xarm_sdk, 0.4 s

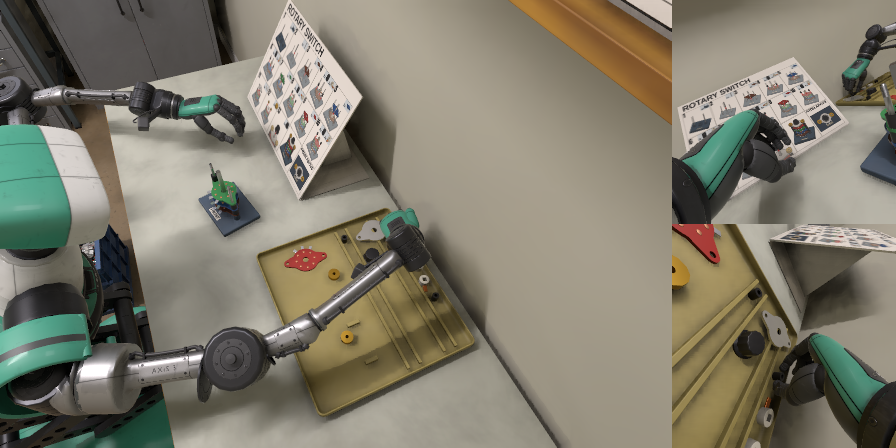R 807 -204 21, 45 -4 -89, 9 100 0, 7, tips 15 31 124, 15 63 125, 6 43 74, -10 40 66, -21 39 59. L 569 224 78, 50 -43 -75, -75 22 -63, 20, tips 15 -30 124, 21 -64 125, 4 -65 125, -12 -65 122, -27 -67 109. Base. Camera 432 -577 806, 27 51 -82, 89 -45 2
right.set_servo_cartesian([807.3, -204.4, 21.3, -179.9, 27.1, 175.0])
right.set_gripper_position(61)
right.move_thumb(14.9, 31.2, 124.0)
right.move_index(15.2, 62.9, 125.2)
right.move_middle(6.2, 43.3, 74.0)
right.move_ring(-10.2, 40.5, 65.7)
right.move_little(-21.4, 38.7, 59.3)
left.set_servo_cartesian([569.4, 223.9, 78.0, -140.0, -12.3, -116.3])
left.set_gripper_position(174)
left.move_thumb(14.8, -29.5, 124.3)
left.move_index(21.0, -63.9, 125.2)
left.move_middle(4.1, -64.6, 124.9)
left.move_ring(-12.4, -65.0, 121.7)
left.move_little(-27.4, -67.1, 109.3)
base.move(0.0, 0.0, 0.0)

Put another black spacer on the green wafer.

right.set_servo_cartesian([808.0, -205.3, 20.7, -179.9, 27.1, 175.0])
right.set_gripper_position(25)
right.move_thumb(14.9, 33.8, 124.0)
right.move_index(16.0, 58.0, 125.0)
right.move_middle(6.4, 43.2, 74.0)
right.move_ring(-10.2, 40.5, 65.8)
right.move_little(-21.2, 38.9, 59.2)
left.set_servo_cartesian([569.3, 223.9, 78.1, -140.0, -12.3, -116.3])
left.set_gripper_position(177)
left.move_thumb(14.8, -29.3, 124.3)
left.move_index(21.0, -64.0, 125.3)
left.move_middle(4.1, -64.1, 124.9)
left.move_ring(-12.5, -65.2, 121.7)
base.move(0.1, 0.0, 0.0)
